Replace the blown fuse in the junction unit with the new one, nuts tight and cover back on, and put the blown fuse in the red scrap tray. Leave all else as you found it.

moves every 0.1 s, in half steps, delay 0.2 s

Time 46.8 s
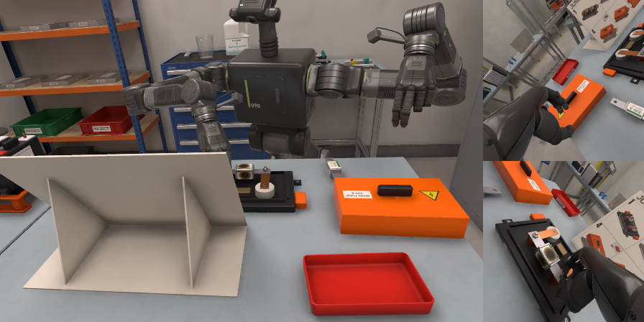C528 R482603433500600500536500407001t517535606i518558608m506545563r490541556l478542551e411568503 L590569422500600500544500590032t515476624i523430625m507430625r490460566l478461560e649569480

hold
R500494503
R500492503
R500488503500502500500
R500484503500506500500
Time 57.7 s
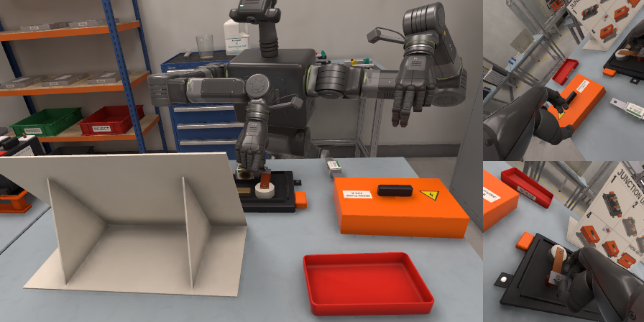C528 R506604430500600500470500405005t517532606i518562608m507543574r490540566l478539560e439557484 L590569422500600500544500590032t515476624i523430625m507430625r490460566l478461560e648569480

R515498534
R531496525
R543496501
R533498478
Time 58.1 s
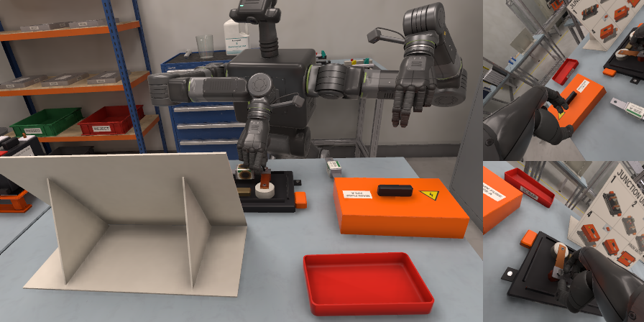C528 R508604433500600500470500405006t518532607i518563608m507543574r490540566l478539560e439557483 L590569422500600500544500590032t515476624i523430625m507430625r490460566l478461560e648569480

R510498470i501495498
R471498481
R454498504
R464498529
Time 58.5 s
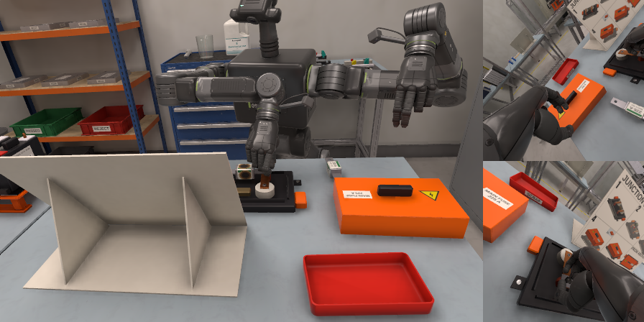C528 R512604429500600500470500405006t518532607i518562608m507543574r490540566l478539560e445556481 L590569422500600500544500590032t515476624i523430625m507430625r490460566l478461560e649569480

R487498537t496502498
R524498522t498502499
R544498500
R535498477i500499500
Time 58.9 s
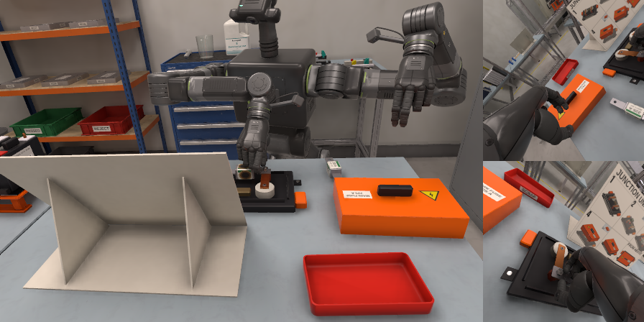C528 R508604434500600500470500405005t518532606i518562607m507543574r490540566l478539560e439556484 L589568422500600500544500590032t515476624i523430625m507430625r490460566l478461560e648569480

R513498470
R474498482i500498499
R454498504
R463498527e467506512
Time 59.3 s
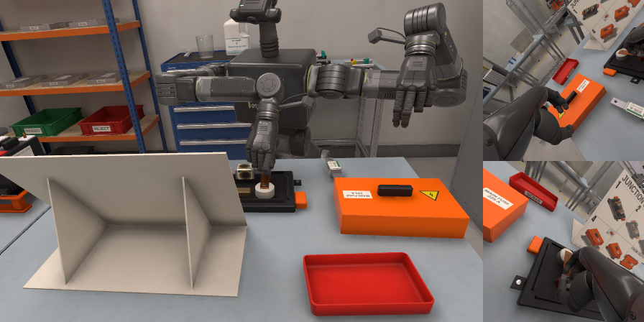C528 R512604429500600500470500405005t517533606i518562608m507543574r490540566l478539560e445556481 L590569422500600500544500590032t515476624i523430625m507430625r490460566l478461560e648569480

R485498536t496501500
R524498522
R544498500
R535498477i500499500
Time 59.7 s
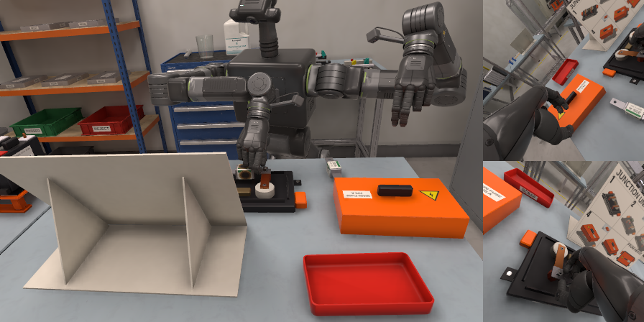C528 R507604433500600500470500405006t517532606i518562607m507543574r490540566l478539560e439556484 L589568422500600500544500590032t515476624i523430625m507430625r490460566l478461560e648569480

R512500469
R473498483
R452498506
R464496529
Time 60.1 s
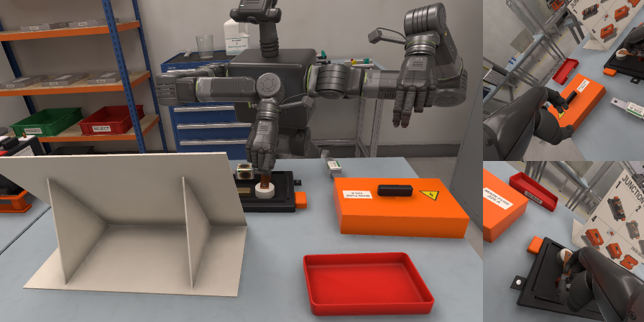C528 R512604429500600500470500405006t517532607i518562608m507543574r490540566l478539560e445556481 L590569422500600500544500590032t515476624i523430625m507430625r490460566l478461560e649569480

R488498534
R527498523t499502499
R544498500
R535498477
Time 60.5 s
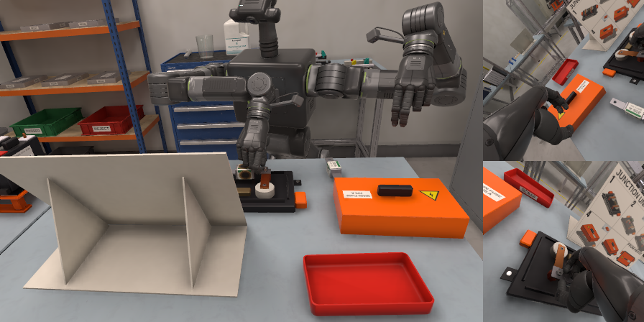C528 R508604434500600500470500405006t517532607i518562608m507543574r490540566l478539560e439556484 L589568422500600500544500590032t515476624i523430625m507430625r490460566l478461560e648569480

R512498469i501495498
R473498483
R452498506i500499500
R464498529
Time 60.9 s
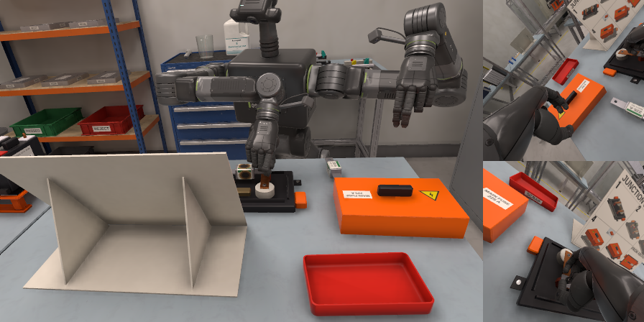C528 R512604429500600500470500405005t517533606i518562608m507543574r490540566l478539560e445556481 L590569422500600500544500590032t515476624i523430625m507430625r490460566l478461560e649569480

R488498534e486504505
R527498523e523504491
R547498503e544504482
R541498495i500499499
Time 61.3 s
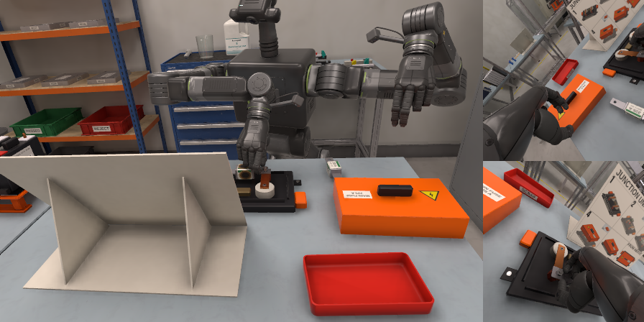C528 R508604434500600500470500405005t517533606i518561608m507543574r490540566l478539560e439556484 L589568422500600500544500590032t515476624i523430625m507430625r490460566l478461560e648569480

hold
Ri500496498
Rt500499500i500499500
hold
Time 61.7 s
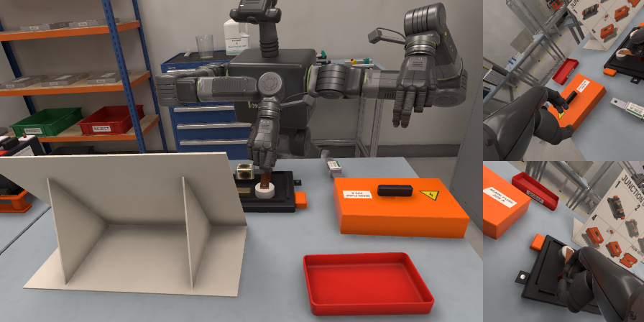C528 R514604433500600500470500405005t517533606i518562608m507543574r490540566l478539560e445556481 L590569422500600500544500590032t515476624i523430625m507430625r490460566l478461560e648569480

hold
hold
R498498501i500501500
R497498500
hold
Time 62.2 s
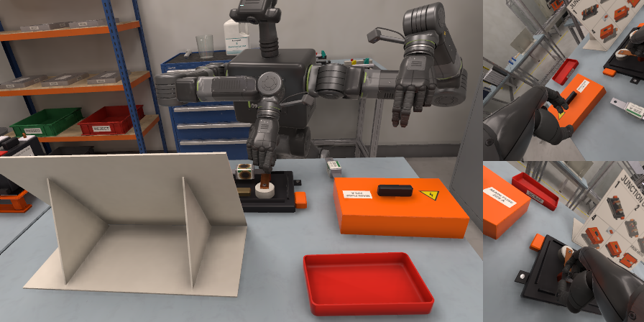C528 R514604433500600500470500405005t517532606i518561608m507543574r490540566l478539560e445556481 L590569422500600500544500590032t515476624i523430625m507430625r490460566l478461560e648569480

hold
hold
R494498485
R484498472
R467498479
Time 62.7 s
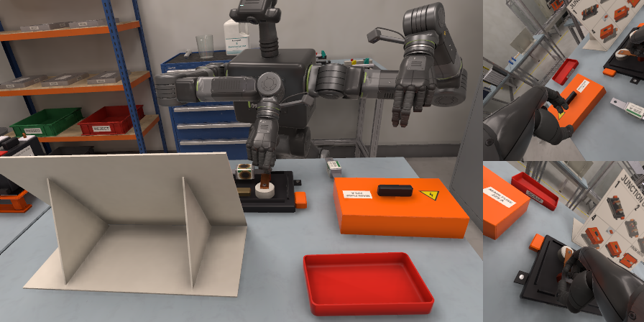C528 R513604432500600500470500405006t517532606i518562608m507543574r490540566l478539560e445556481 L590569422500600500544500590032t515476624i523430625m507430625r490460566l478461560e648569480

R456498505
R466498528t499501500
R486498535t497503499
R524498522
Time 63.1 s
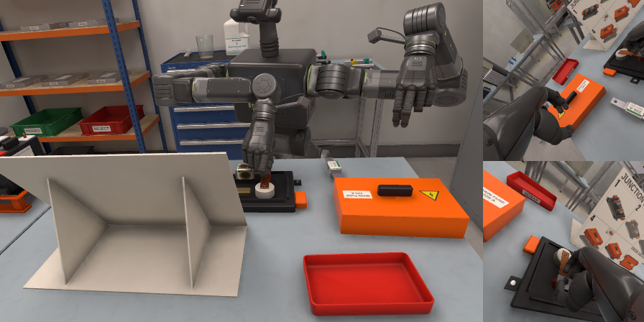C528 R510604429500600500470500405008t520530607i518562608m507543574r490540566l478539560e442557482 L590569422500600500544500590032t515476624i523430625m507430625r490460566l478461560e649569480

R544498499
R534498475i500499500
R509498468i501496499
R470496483t500499500
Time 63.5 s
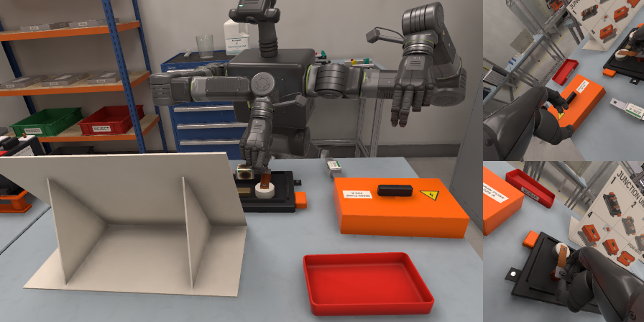C528 R510604433500600500469500405007t517533606i517565609m507543574r490540566l478539560e442556482 L589569422500600500544500590032t515476624i523430625m507430625r490460566l478461560e648569480

R453498507
R464498529
R488498534t497503499
R525498521t498502499
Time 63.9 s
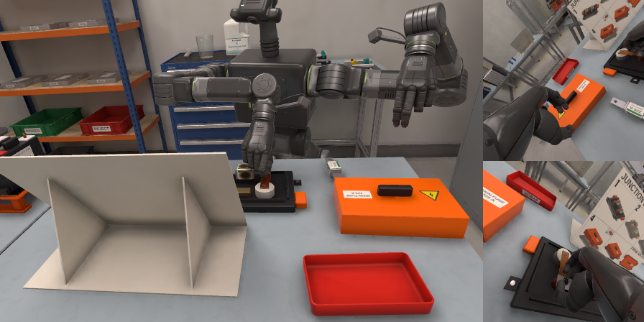C528 R509604429500600500470500405008t520530608i518562608m507543574r490540566l478539560e442556483 L590569422500600500544500590032t515476624i523430625m507430625r490460566l478461560e649569480

R544498499t500501500
R533498478
R509498471
R471498481
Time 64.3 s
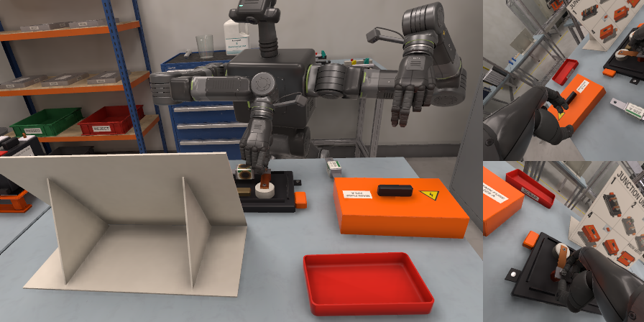C528 R510604432500600500469500405007t517532607i517565609m507543574r490540566l478539560e442556482 L589569422500600500544500590032t515476624i523430625m507430625r490460566l478461560e648569480

R454498504
R466498528e467508512
R486498535t497503498
R524498522t498502498
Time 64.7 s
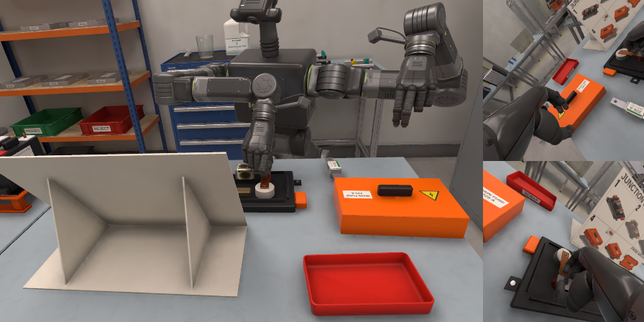C528 R510604429500600500470500405008t520530608i518562608m507543574r490540566l478539560e442556483 L590569422500600500544500590032t515476624i523430625m507430625r490460566l478461560e649569480

R543498501
R534498475
R512498469t500500501
R473498483
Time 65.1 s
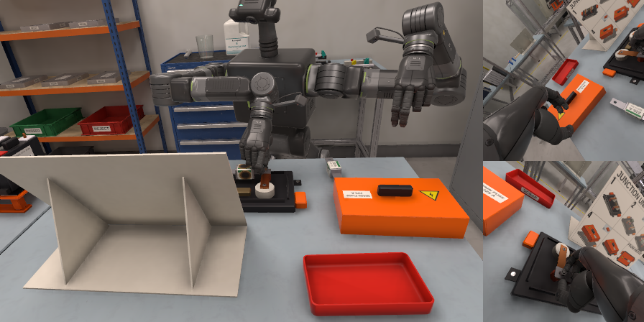C528 R510604433500600500469500405007t517533606i517565609m507543574r490540566l478539560e442556482 L589569422500600500544500590032t515476624i523430625m507430625r490460566l478461560e648569480

R453498507
R464498529
R488498534
R528498521t500502499
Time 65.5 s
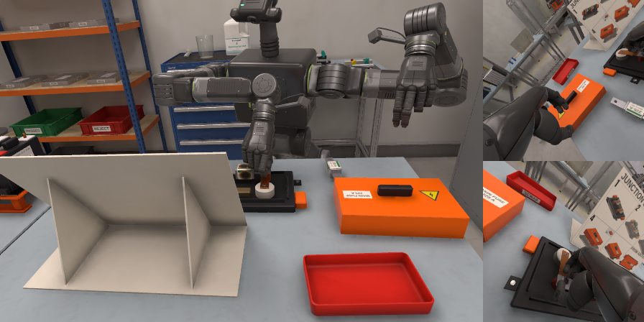C528 R509604430500600500470500405008t519529608i518562608m507543574r490540566l478539560e442556483 L590569422500600500544500590032t515476624i523430625m507430625r490460566l478461560e649569480

R544498502t500500499
R524498489
R496498491
R478496494i500498499
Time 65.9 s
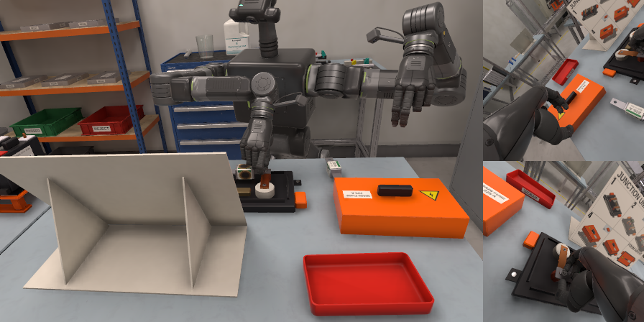C528 R511604433500600500469500405006t517533606i518565609m507543574r490540566l478539560e443556482 L590569422500600500544500590032t515476624i523430625m507430625r490460566l478461560e649569480

hold
hold
hold
hold
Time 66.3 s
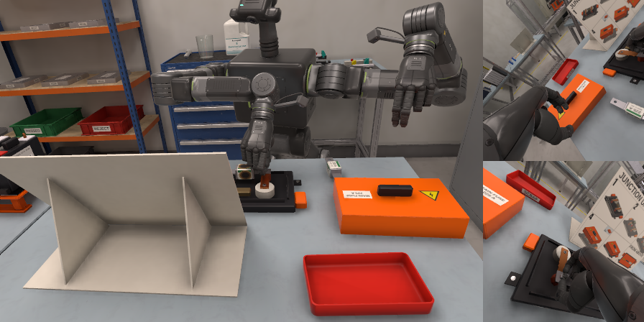C528 R509604431500600500470500405005t517532606i518561608m507543574r490540566l478539560e442556483 L590569422500600500544500590032t515476624i523430625m507430625r490460566l478461560e649569480

hold
hold
hold
Rt500499500i500502500
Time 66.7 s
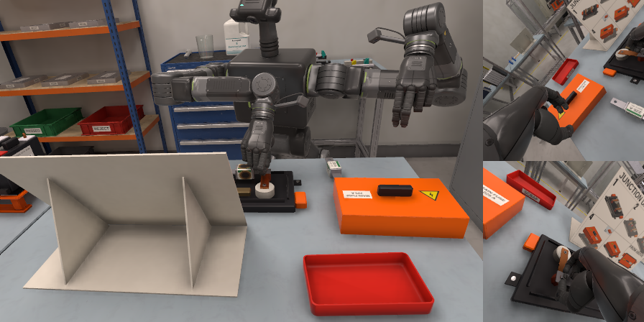C528 R510604431500600500470500405005t517532606i518561608m507543574r490540566l478539560e442556483 L590569422500600500544500590032t515476624i523430625m507430625r490460566l478461560e649569480

R500498503
R500498503500502500500
R500498503500512500500
R500498503500524500500
R500498503500530500500
R500498503500530500500
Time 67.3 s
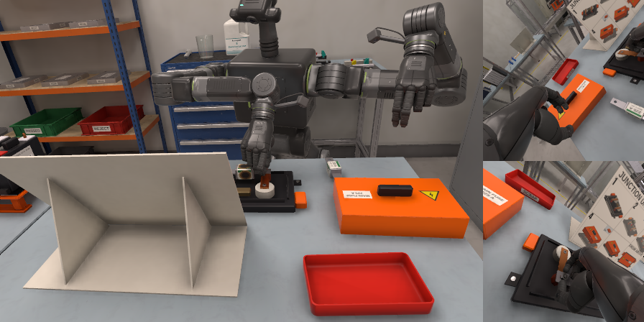C528 R510604431500600500467500406007t517531606i518563608m507543574r490540566l478539560e443556482 L590569422500600500544500590032t515476624i523430625m507430625r490460566l478461560e649569480

R498496504500520500500e519488496
hold
hold
Rt500502500i500497500
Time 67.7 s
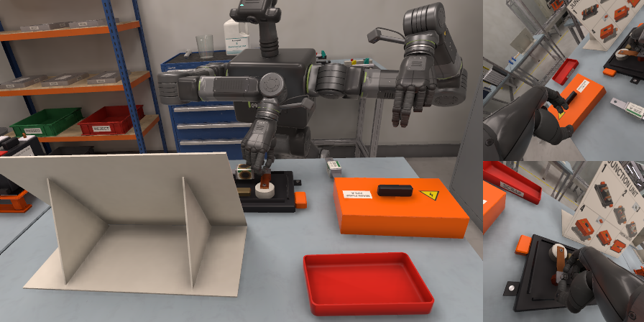C528 R510604431500600500450500413007t517531606i518563608m507543574r490540566l478539560e447555481 L590569422500600500544500590032t515476624i523430625m507430625r490460566l478461560e649569480

Rt500505500i500495500
hold
Ri500495500
Rt500499499i500498499
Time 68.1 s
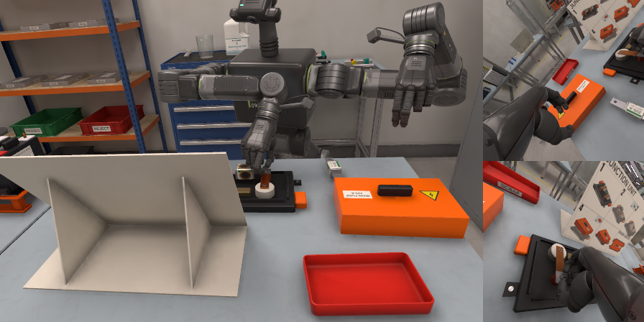C528 R510604431500600500450500413004t517533606i518561608m507543574r490540566l478539560e447554481 L590569422500600500544500590032t515476624i523430625m507430625r490460566l478461560e649569480

Rt501501498i501496497m500500498r500500498l501500498
Rt501505497i501494496m500500497r500500497
Ri501495497m500500497r500500497l501500497
R500498503500498500500t501506498i501494498m500500497r500500497
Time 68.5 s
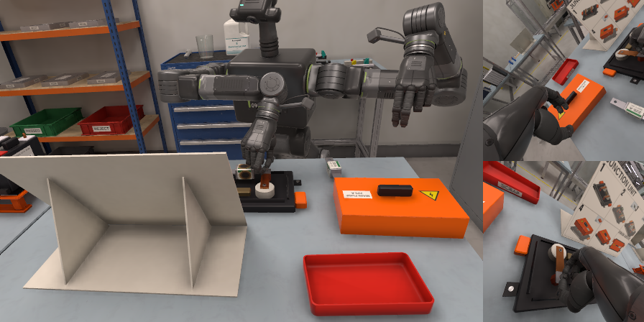C528 R510604431500600500450500413002t517534606i518559608m507543574r490540565l479539559e447554481 L590569422500600500544500590032t515476624i523430625m507430625r490460566l478461560e649569480

R500496503500486500500m500500497r500500497l501500498
R500496503500470500500m500500497r500500497l500500498
R498494501498460501500m500500497r500500497l500500498
R498496501498458501500
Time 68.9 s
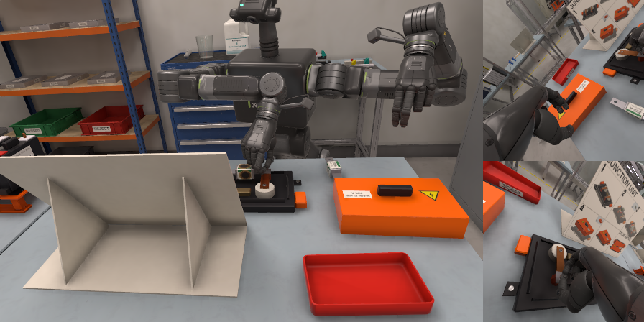C528 R510604431500600500453501412001t518535605i518558607m507543569r490540561l479539556e447554481 L590569422500600500544500590032t515476624i523430625m507430625r490460566l478461560e649569480

R500496500499458498500m500500497r500501497l500501498
R500496503499460498500
R498496501500462500500
R500496503500468500500m500501498r499501499l500501498
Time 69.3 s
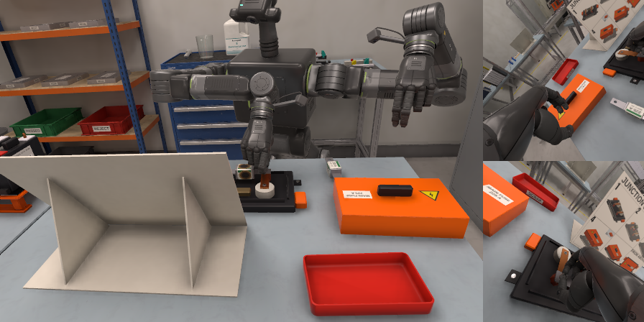C528 R510604431500600500478500402001t518535606i518558608m507543566r490540558l479540553e440554484 L590569422500600500544500590032t515476624i523430625m507430625r490460566l478461560e649569480

R498498501502476499500
R500498503499486498500
R498496501500494500500m500501499r500502499l500501500
R500496503500498500500
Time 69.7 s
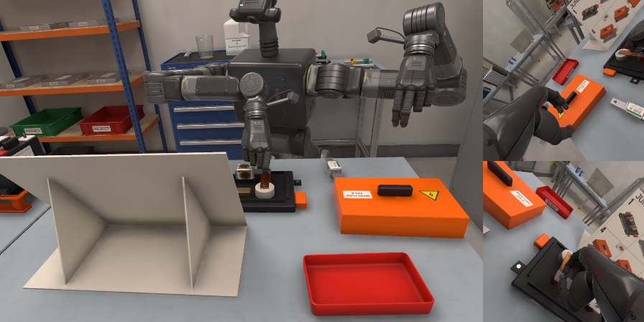C528 R510603431500600500500500400001t518535606i518558608m507544563r490542557l478541551e435555486 L590569422500600500544500590032t515476624i523430625m507430625r490460566l478461560e649569480

hold
hold
hold
R500496503
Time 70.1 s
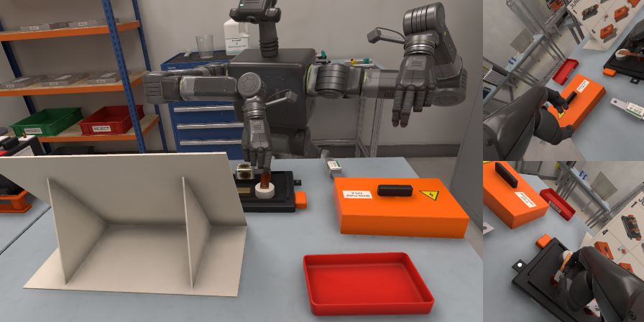C528 R510603431500600500503500400002t518535606i518558608m507545562r490543556l478542551e435556486 L590569422500600500544500590032t515476624i523430625m507430625r490460566l478461560e649569480

R500494503
R500490503
R500486503500504500500
R500482503500508500500
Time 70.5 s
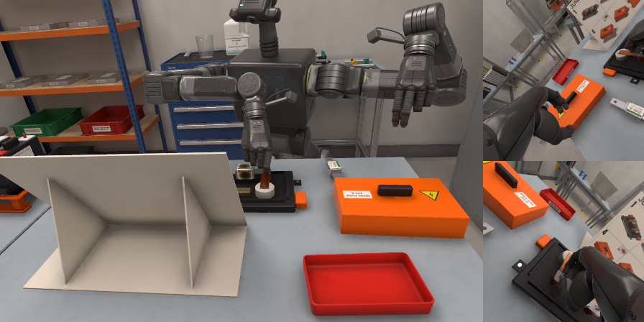C528 R510603431500600500503500400002t518535606i518558608m507545562r490543556l478542551e435555486 L590569422500600500544500590032t515476624i523430625m507430625r490460566l478461560e649569480

R498476501500518500500
R498472501498524501500
R500478503498518501500
hold
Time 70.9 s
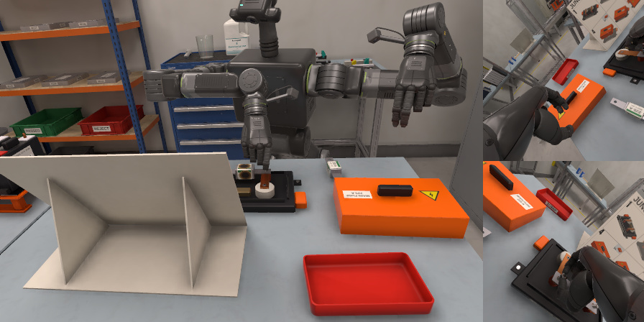C528 R510600431500600501498501400002t518535606i518558608m507545562r490543556l478542551e436553486 L590569422500600500544500590032t515476624i523430625m507430625r490460566l478461560e649569480

R498496504500502500500
R497498502
hold
R495484504 Lt500506500i500494500m500494500
